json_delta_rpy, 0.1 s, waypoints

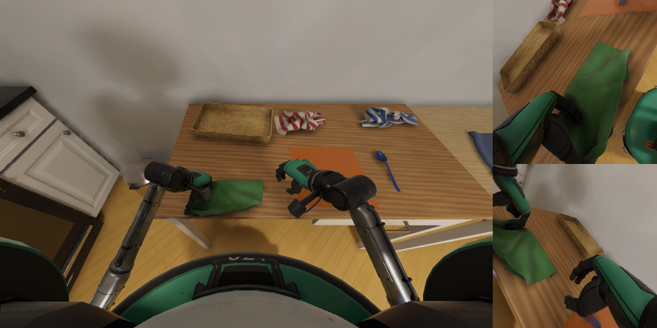R 343 -124 919, 14 8 -99, 89 42 16, 29, tips 15 25 124, 23 69 125, 7 69 125, -10 40 66, -22 39 59. L 330 150 844, -23 11 -97, -88 41 26, 68, tips 6 24 117, 23 -59 125, 6 -59 125, -10 -42 59, -22 -40 53. Base. Head 0 52. Camera 95 0 1376, 58 0 -82, 0 -100 0

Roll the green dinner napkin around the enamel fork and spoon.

{"right": {"position": {"x": -0.3, "y": 0.2, "z": 0.0}, "rotation": {"roll": -0.3, "pitch": -0.2, "yaw": 0.2}, "thumb": {"thumb_x": 0.1, "thumb_y": 0.1, "thumb_z": 0.0}, "index": {"index_x": 0.0, "index_y": -0.1, "index_z": 0.0}, "middle": {"middle_x": -0.2, "middle_y": 0.6, "middle_z": -0.1}, "ring": {"ring_x": -0.1, "ring_y": -0.1, "ring_z": -0.7}, "little": {"little_x": 0.4, "little_y": 0.5, "little_z": -0.4}}, "left": {"position": {"x": 0.0, "y": 0.0, "z": 6.5}, "rotation": {"roll": 0.0, "pitch": 0.1, "yaw": 0.0}, "thumb": {"thumb_x": 0.4, "thumb_y": 3.3, "thumb_z": -2.5}, "index": {"index_x": 0.1, "index_y": 0.6, "index_z": 0.4}, "middle": {"middle_x": 0.0, "middle_y": -0.4, "middle_z": 0.2}, "little": {"little_x": 0.7, "little_y": 0.1, "little_z": -0.5}}, "base": {"forward": 0.0, "left": 0.6, "turn_left": 0.0}, "head": {"pan": 0.9, "tilt": -0.7}}
